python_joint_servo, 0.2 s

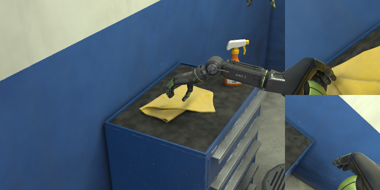R joints 146 8 -90 89 -71 93 -99, 356 59 336, 0 0 -100, 100 0 0, 96, tips 15 -12 123, 21 106 124, 4 106 125, -13 107 122, -28 104 102. L joints 47 87 -38 81 82 -46 0, 510 612 78, 25 10 -96, -96 -12 -26, 38, tips 15 -20 125, 21 -74 125, 4 -74 125, -12 -74 121, -28 -76 109. Torso joints 413. Camera -159 1861 867, 49 -72 -48, -84 -54 -6
right.servo_j([2.556, 0.146, -1.564, 1.552, -1.234, 1.631, -1.723])
right.gripper.move(0.096)
right.move_thumb(0.015, -0.012, 0.123)
right.move_index(0.021, 0.106, 0.124)
right.move_middle(0.004, 0.106, 0.125)
right.move_ring(-0.013, 0.107, 0.122)
right.move_little(-0.028, 0.104, 0.102)
left.servo_j([0.819, 1.512, -0.665, 1.405, 1.438, -0.805, 0.000])
left.gripper.move(0.038)
left.move_thumb(0.015, -0.020, 0.125)
left.move_index(0.021, -0.074, 0.125)
left.move_middle(0.004, -0.074, 0.125)
left.move_ring(-0.012, -0.074, 0.121)
left.move_little(-0.028, -0.076, 0.109)
torso.move(0.413)

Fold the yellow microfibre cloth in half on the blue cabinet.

right.servo_j([2.555, 0.146, -1.565, 1.552, -1.235, 1.630, -1.723])
left.servo_j([0.756, 1.661, -0.707, 1.491, 1.742, -0.791, -0.217])
left.gripper.move(0.043)
left.move_thumb(0.015, -0.018, 0.125)
left.move_index(0.021, -0.076, 0.125)
left.move_middle(0.004, -0.076, 0.125)
left.move_ring(-0.012, -0.076, 0.121)
left.move_little(-0.028, -0.078, 0.109)
